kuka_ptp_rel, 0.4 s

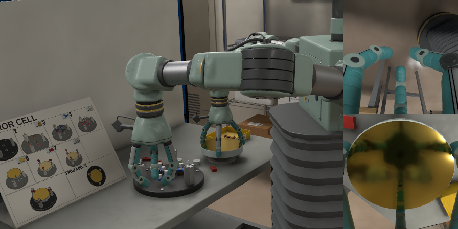R joints 94 79 -114 133 -130 89 -49, 317 -371 51, 0 0 -100, -21 -98 0, 142, tips 0 -81 147, 69 40 146, -74 42 145. L joints 112 42 -112 91 -104 100 -76, 533 262 211, 0 0 -100, 0 -100 0, 29, tips 0 23 146, 20 -11 147, -19 -11 147. Torso joints 428. Base. Camera 491 1294 647, 0 -96 -27, -100 2 -6

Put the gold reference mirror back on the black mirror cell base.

R: PTP_REL {A1 0.05, A2 0.03, A3 0.04, A4 -0.16, A5 0.26, A6 0.02, A7 -0.26}
R: GRIP(127.0)
R: SET_thumb({thumb_x 0.0, thumb_y 27.9, thumb_z 4.7})
R: SET_index({index_x -35.9, index_y -20.8, index_z 2.5})
R: SET_middle({middle_x 35.8, middle_y -21.1, middle_z 7.5})
L: PTP_REL {A1 0.02, A2 0.02, A3 0.00, A4 0.06, A5 -0.01, A6 0.00, A7 0.04}
L: GRIP(29.6)
